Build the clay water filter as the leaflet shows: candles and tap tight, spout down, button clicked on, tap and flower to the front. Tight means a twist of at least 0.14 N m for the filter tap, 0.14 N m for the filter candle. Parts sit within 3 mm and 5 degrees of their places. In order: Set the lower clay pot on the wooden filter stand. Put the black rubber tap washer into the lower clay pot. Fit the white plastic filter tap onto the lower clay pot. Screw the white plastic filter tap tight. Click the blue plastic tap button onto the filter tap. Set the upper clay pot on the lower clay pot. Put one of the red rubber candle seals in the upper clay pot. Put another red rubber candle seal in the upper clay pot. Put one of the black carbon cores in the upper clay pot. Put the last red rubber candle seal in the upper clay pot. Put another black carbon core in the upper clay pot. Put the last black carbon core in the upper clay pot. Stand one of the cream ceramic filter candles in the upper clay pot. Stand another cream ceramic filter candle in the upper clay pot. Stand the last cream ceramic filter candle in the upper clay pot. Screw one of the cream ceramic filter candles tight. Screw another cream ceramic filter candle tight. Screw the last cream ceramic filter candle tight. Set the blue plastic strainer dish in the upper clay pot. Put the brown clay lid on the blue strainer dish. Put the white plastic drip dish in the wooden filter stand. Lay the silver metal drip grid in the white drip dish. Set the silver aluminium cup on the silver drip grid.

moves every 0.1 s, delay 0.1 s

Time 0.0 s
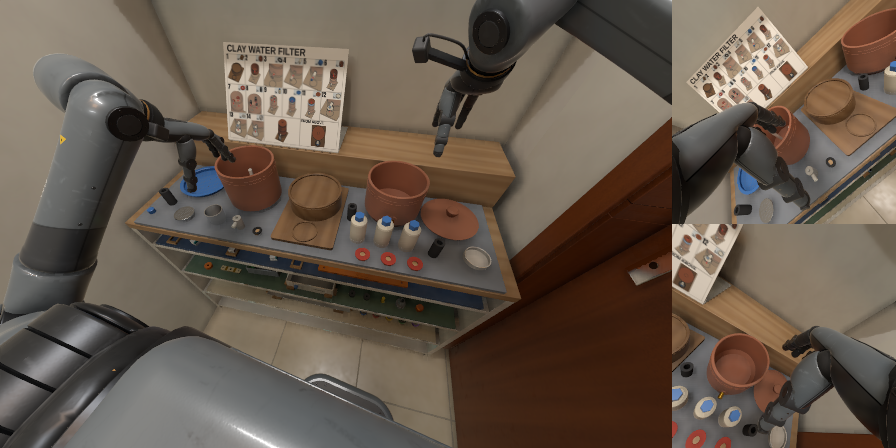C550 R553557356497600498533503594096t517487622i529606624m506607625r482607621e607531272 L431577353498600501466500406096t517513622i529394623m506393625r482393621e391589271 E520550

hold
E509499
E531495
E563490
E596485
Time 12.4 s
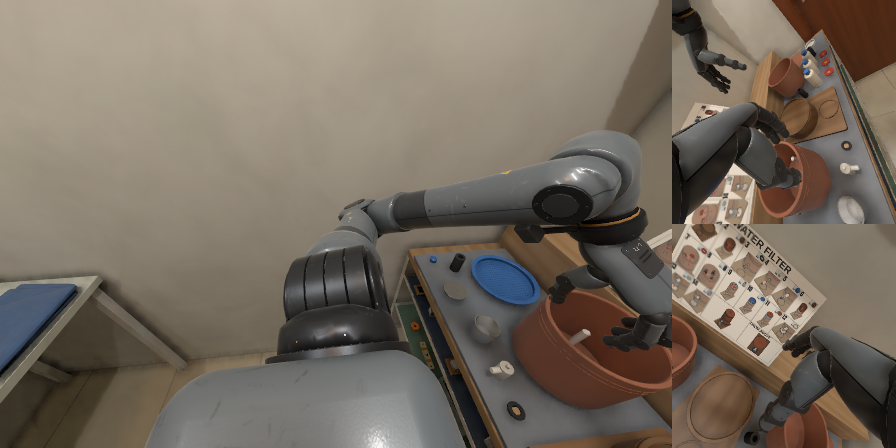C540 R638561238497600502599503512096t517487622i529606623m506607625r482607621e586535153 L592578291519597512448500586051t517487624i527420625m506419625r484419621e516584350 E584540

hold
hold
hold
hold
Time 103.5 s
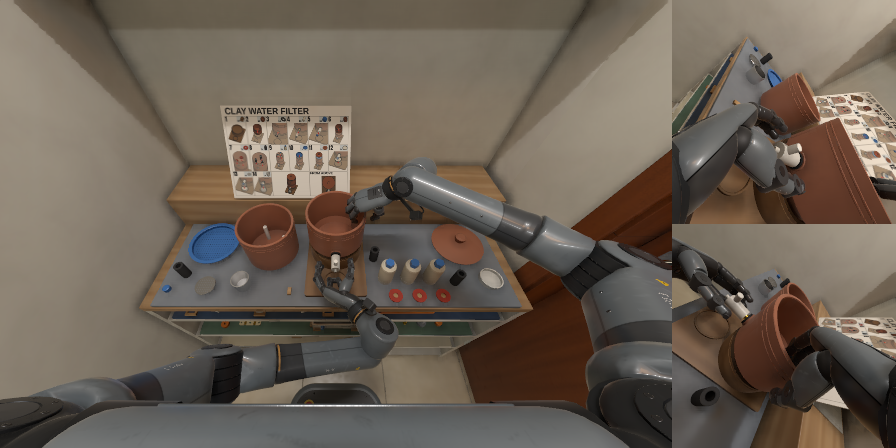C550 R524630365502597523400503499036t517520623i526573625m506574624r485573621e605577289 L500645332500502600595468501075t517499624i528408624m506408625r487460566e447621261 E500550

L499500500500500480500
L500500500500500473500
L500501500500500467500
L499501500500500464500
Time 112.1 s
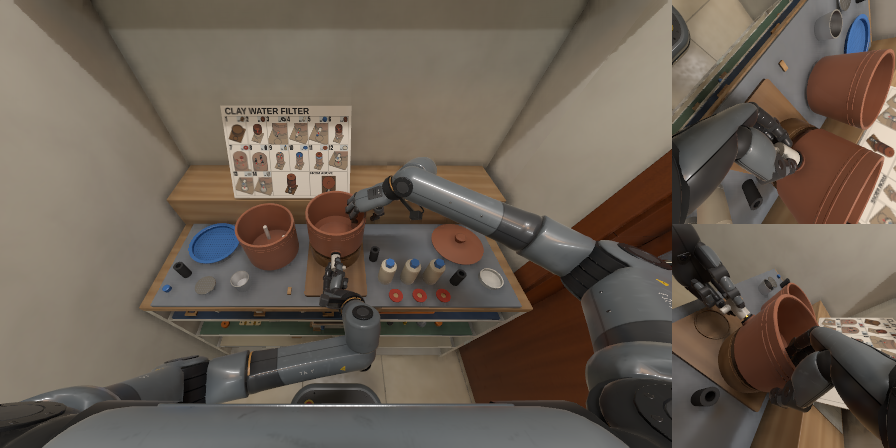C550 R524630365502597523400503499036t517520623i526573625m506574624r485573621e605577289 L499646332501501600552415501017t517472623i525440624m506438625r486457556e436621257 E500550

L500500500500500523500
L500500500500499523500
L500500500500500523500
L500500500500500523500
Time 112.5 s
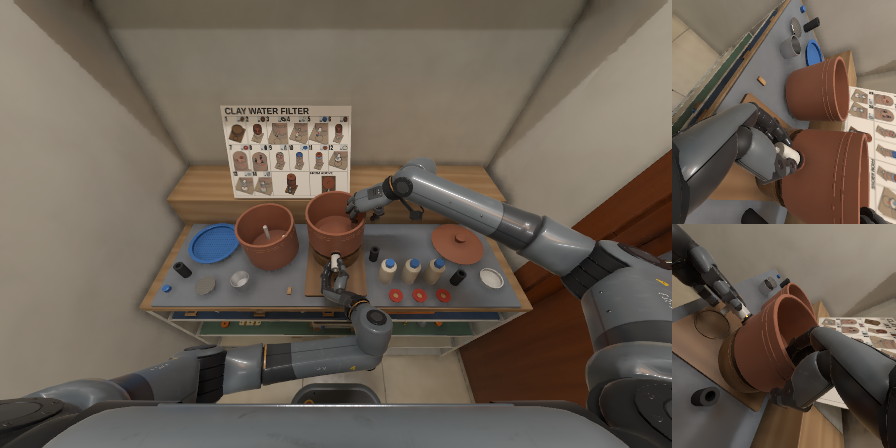C550 R523630365502597523400503499036t517520623i526573625m506574624r485573621e604577289 L499645332500502600579439501016t517472623i525440624m506438625r486457556e441620262 E500550

L500500500500500523500
L500501500500500521500
L500501500500500518500e509500500
L499501500500500513500e506502495
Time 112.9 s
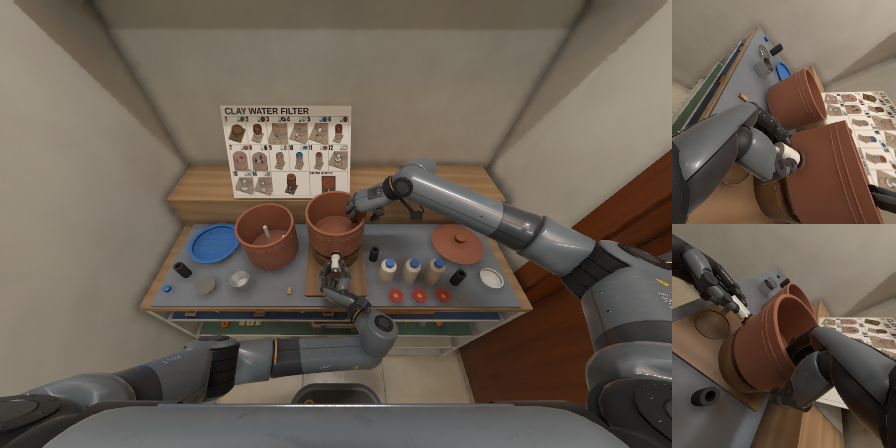C550 R524630365502597523400503499036t517520623i526573625m506574624r485573621e605577289 L500645332500502600594467501016t517472623i525440624m506438625r486457556e446619264 E500550

L499501500500500509500e504502496
Le502501498
L499501500500500501500
hold
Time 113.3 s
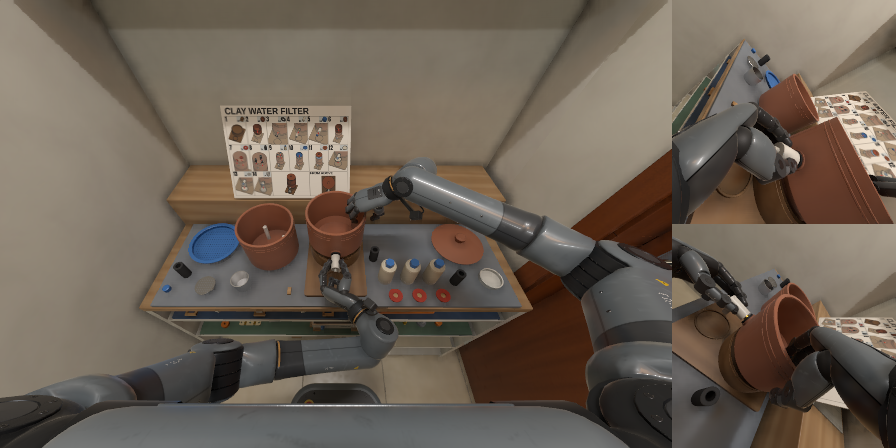C550 R524630365502597523400503499036t517520623i526573625m506574624r485573621e604577289 L500645332499502600597476501016t517472623i525440624m506438625r486457556e447620263 E500550

hold
Lt500488497i500505499m500506498
Lt500501500i500501500m500501500
Li500499500m500499500
Lt500501500i500498500m500498500
Lt500501500i500497500m500497500
Lt500502500i500497500m500497500
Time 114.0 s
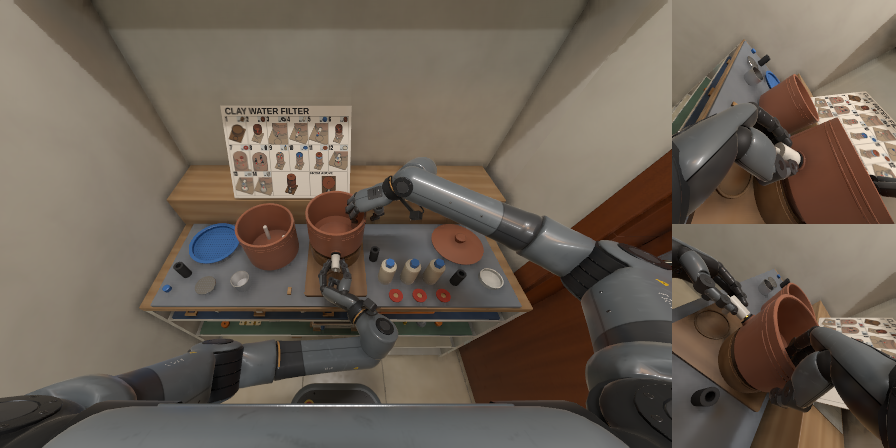C550 R524630365502597523400503499036t517520623i526573625m506574624r485573621e605577289 L500645332499502600597475501021t518475624i525438625m506436625r486457556e447620263 E500550

Lt499507500i501490500m500491500r500502504
Lt499514499i501485500m500486499r500503506
Lt499516499i502482500m500483499r500502507
Lt500517500i502482500m500482500r500501506
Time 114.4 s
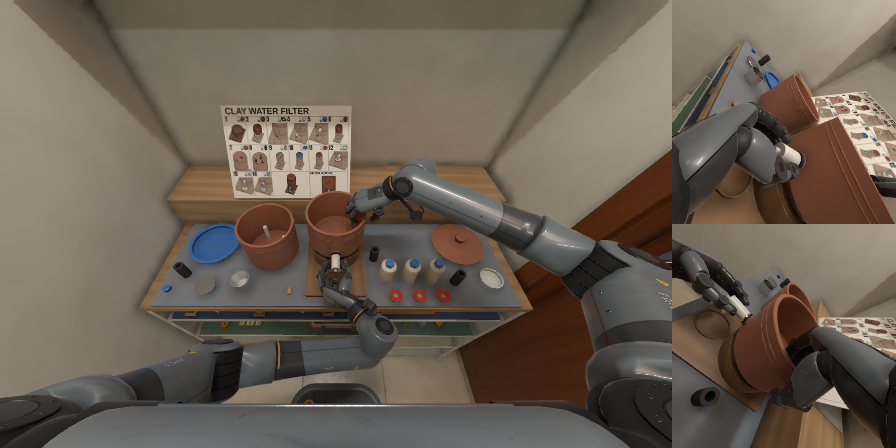C550 R524630364502597523400503499036t517520623i526573625m506574624r485573621e605577289 L500645332499502600597475501042t517484623i526426625m506425624r487459561e447620263 E500550

Lt500513500i501485500m500485500r500500504
Lt500507500r500500503
hold
hold
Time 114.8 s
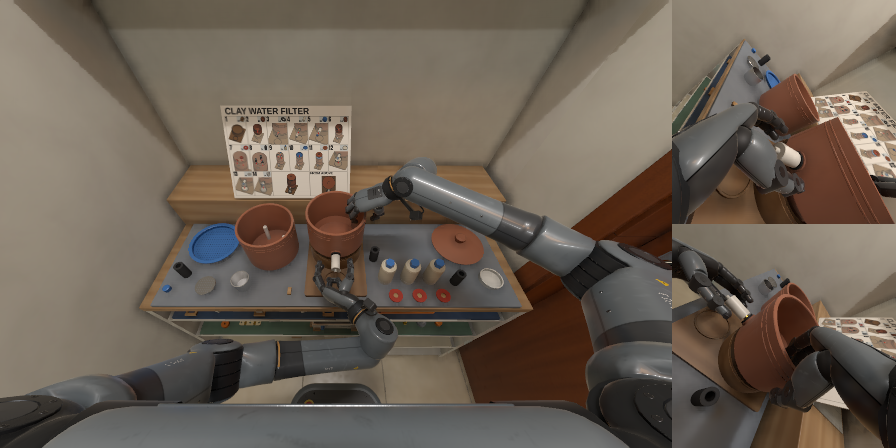C550 R524630365502597523400503499036t517520623i526573625m506574624r485573621e605577289 L500645332499502600597475501074t517499623i528408625m506408624r487460566e447620263 E500550

L500500500500500497500
L500500500500500493500
L500500499500500489500
L499500499500500487500
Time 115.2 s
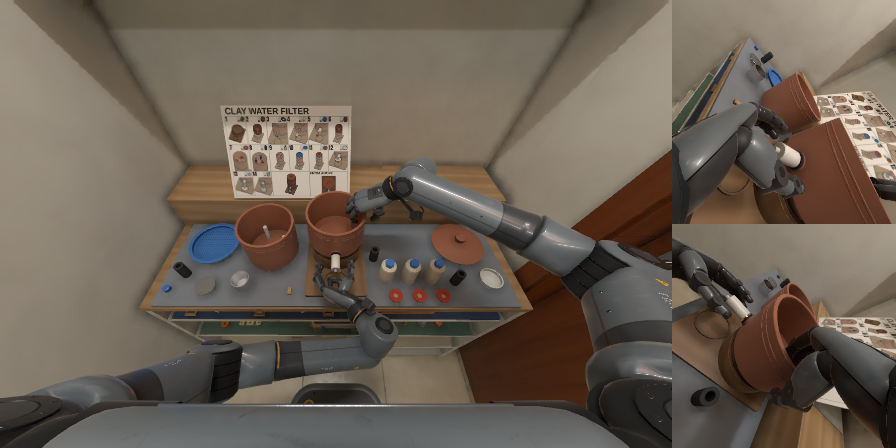C550 R524630365502597523400503499036t517520623i526573625m506574624r485573621e605577289 L500645332499502600595468501074t517499623i528408625m506408624r487460567e446620262 E500550

L500500500500500483500
L500500500500500477500
L500500500500500471500
L499500500500500466500
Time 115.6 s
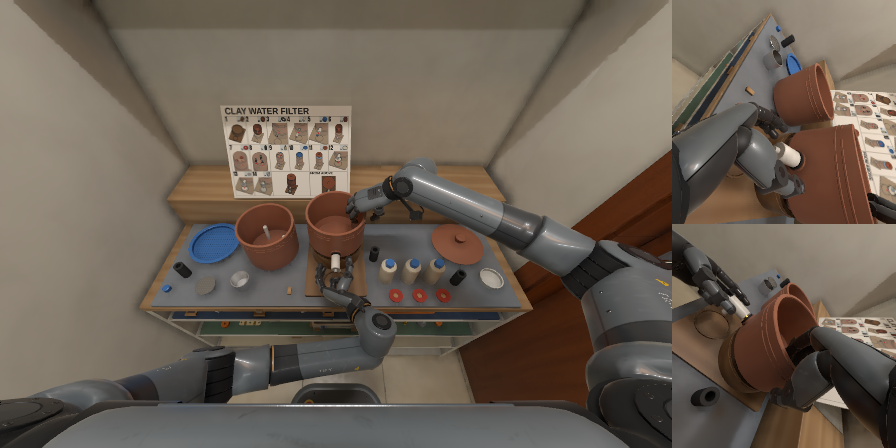C550 R524630364502597523400503499036t517520623i526573625m506574624r485573621e604577289 L499645332500502600580441501075t517499623i528408625m506407624r487460567e442621258 E500550

L499501499500500463500
L500501499500500462500
L500500500500501462500
L500500500500501462500
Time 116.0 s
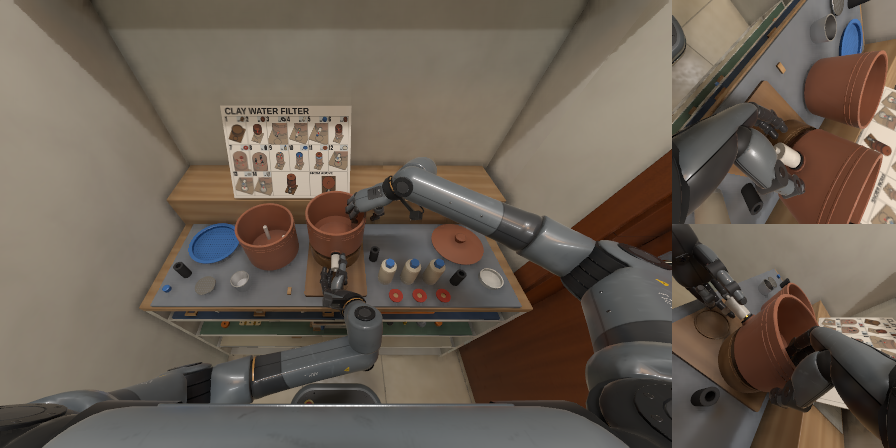C550 R524630365502597523400503499036t517520623i526573625m506574624r485573621e605577289 L499646332501501600535406501075t517499623i528408625m506407624r487460567e432622251 E500550

L500501499500500462500
L500501499500500462500
L500501500500501462500
L500501500500501462500e479494476
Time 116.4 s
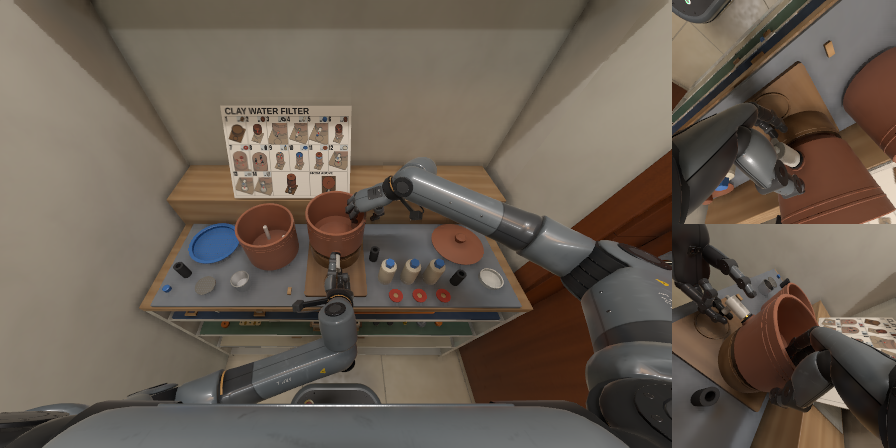C550 R524630365502597523400503499036t517520623i526573625m506574624r485573621e605577289 L499647332500500600477403500075t517499623i528408625m506407624r487460567e422621242 E500550

L500500499500501462500e484495472
L501500499500501462500e492497468
L501500500501501464500
L501501500501501467500
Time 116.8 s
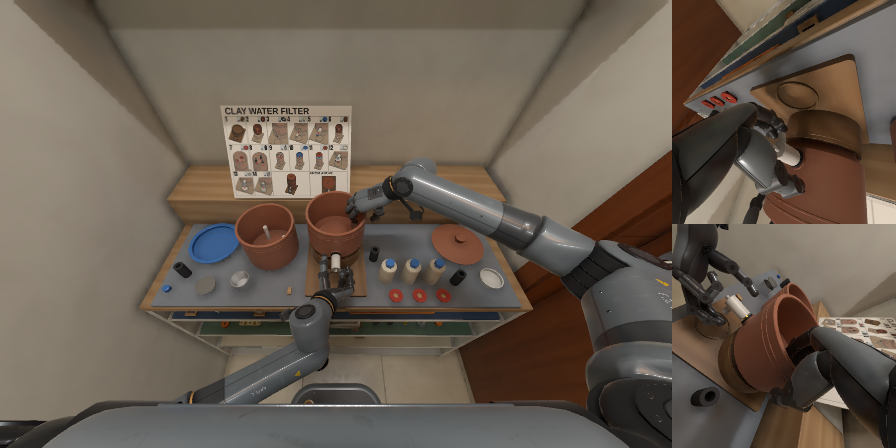C550 R524630364502597523400503499036t517520623i526573625m506574624r485573621e605577289 L500647332500499600426432499075t517499623i528408625m506407624r487460567e419620227 E500550

L502502499500501469500
L502504499500501470500e583500438
L500504498500500469500e577494458
L499500500501499466500
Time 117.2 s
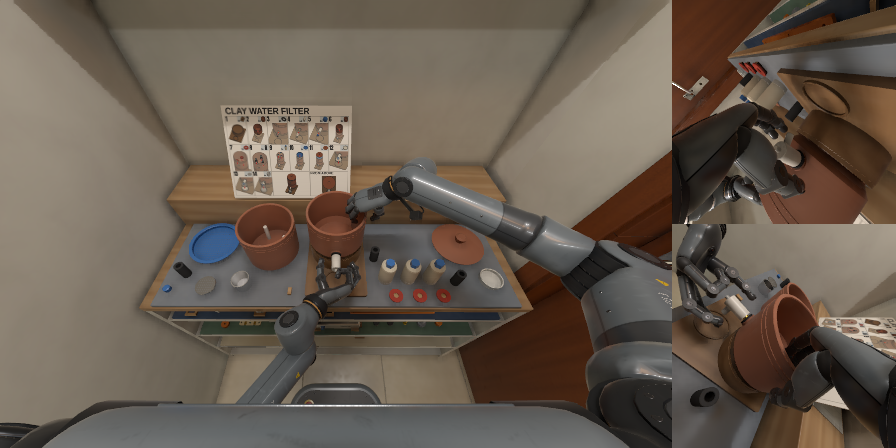C550 R524630365502597523400503499036t517520623i526573625m506574624r485573621e605577289 L501648332501499600403475500075t517499623i528408625m506407624r487460567e448620205 E500550

L500500501500500464500e527498499
L500500501500500465500e507502507
L499500500500499469500e499504509
L500500500500499476500e498503508
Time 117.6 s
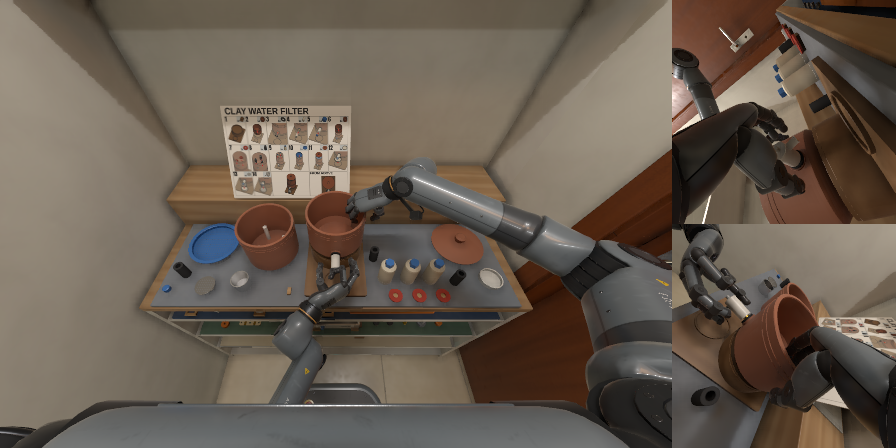C550 R524630364502597523400503499036t517520623i526573625m506574624r485573621e605577288 L502648332499498600404528500075t517499623i528408625m506407624r487460567e454620206 E500550

L501500500500500483500e497503508
L501500500500500490500e497502505
Le499501501
hold
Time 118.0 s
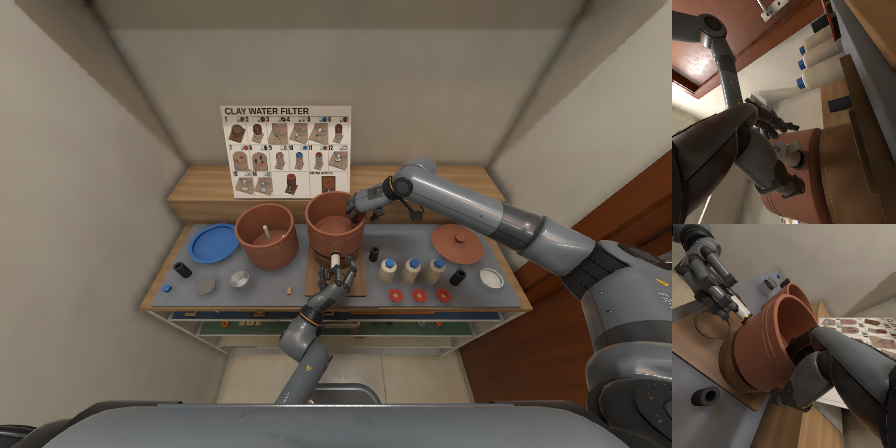C550 R523630365502597523400503499036t517520623i526573625m506574624r485573621e604577289 L501648332498498600413549499075t517499623i528408625m506407624r487460567e452621209 E500550

Lt500497500i500501500m500501500
Lt500493500i500505500m500505500
hold
Lt500494500i500505500m500505500
